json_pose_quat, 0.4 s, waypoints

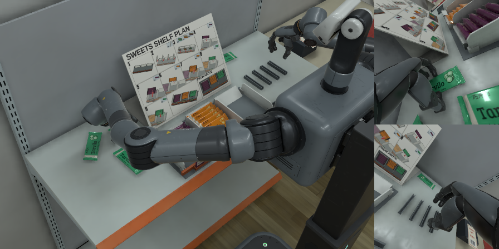R 469 -374 154, 0 0 -100, 100 0 0, 42, tips 17 17 124, 26 76 125, 6 76 125, -13 40 67. L 619 277 3, 0 0 -100, -29 96 0, 24, tips 18 -18 107, 26 -74 108, 6 -44 70, -13 -41 62. Base. Camera -307 838 1194, 50 -47 -73, -66 -75 3
{"right": {"position": [0.469, -0.374, 0.154], "rotation": [0.001, 0.708, 0.706, 0.000], "gripper": 0.042, "thumb": [0.017, 0.017, 0.124], "index": [0.026, 0.076, 0.125], "middle": [0.006, 0.076, 0.125], "ring": [-0.013, 0.040, 0.067]}, "left": {"position": [0.619, 0.277, 0.003], "rotation": [0.001, -0.149, 0.989, 0.001], "gripper": 0.024, "thumb": [0.018, -0.018, 0.107], "index": [0.026, -0.074, 0.108], "middle": [0.006, -0.044, 0.070], "ring": [-0.013, -0.041, 0.062]}, "base": [0.000, 0.000, 0.000]}

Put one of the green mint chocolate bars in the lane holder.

{"right": {"index": [0.027, 0.076, 0.125], "middle": [0.006, 0.075, 0.124], "ring": [-0.013, 0.040, 0.066]}, "left": {"position": [0.618, 0.274, 0.043], "gripper": 0.009, "thumb": [0.017, -0.025, 0.106], "index": [0.025, -0.068, 0.107], "middle": [0.006, -0.044, 0.066], "ring": [-0.013, -0.041, 0.060]}}
